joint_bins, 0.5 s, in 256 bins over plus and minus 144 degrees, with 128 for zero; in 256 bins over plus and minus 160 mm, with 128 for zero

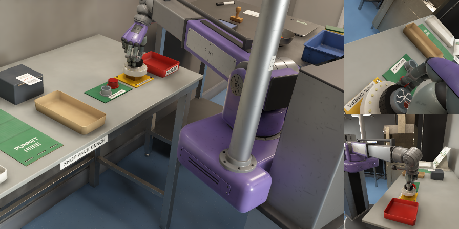R joints 12 89 220 30 -111 -124, 672 -49 79, 0 0 -100, -46 89 0, 51, tips 15 14 122, 24 79 123, 6 79 124, -8 28 64, -17 31 56. Torso joints 654. Base. Camera -555 883 776, 63 -59 -51, -63 -77 12

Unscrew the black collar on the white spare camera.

130 128 89 133 141 149 193 128 120 128 128 138 127 128 137 127 128 129 136 128 128 134 128 128 128 128
